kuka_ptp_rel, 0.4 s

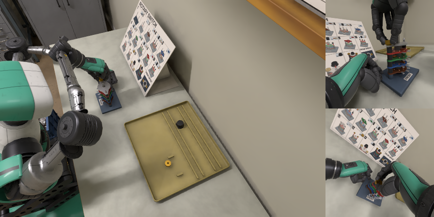R joints 153 6 -87 95 91 -94 92, 482 118 128, 0 0 -100, 100 -5 0, 8, tips 13 34 124, 23 55 124, 6 59 126, -10 43 55, -23 42 51. L joints 106 88 -84 130 143 -19 -24, 516 125 20, 7 -74 -66, -77 38 -51, 0, tips 21 -44 80, 17 -52 126, 6 -43 74, -10 -40 67, -22 -39 60. Torso joints 49. Base. Camera 432 -577 806, 27 51 -82, 89 -45 2

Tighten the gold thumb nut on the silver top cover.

R: PTP_REL {A1 1.29, A2 -1.36, A3 -0.85, A4 -1.29, A5 1.20, A6 -1.63, A7 3.43}
R: GRIP(0.0)
R: SET_thumb({thumb_x 1.2, thumb_y 0.6, thumb_z 0.0})
L: PTP_REL {A1 0.11, A2 -0.07, A3 0.09, A4 0.05, A5 -0.32, A6 0.06, A7 0.38}
L: SET_index({index_x 0.0, index_y 1.6, index_z -0.9})
SET_torso({t1 -1.2})
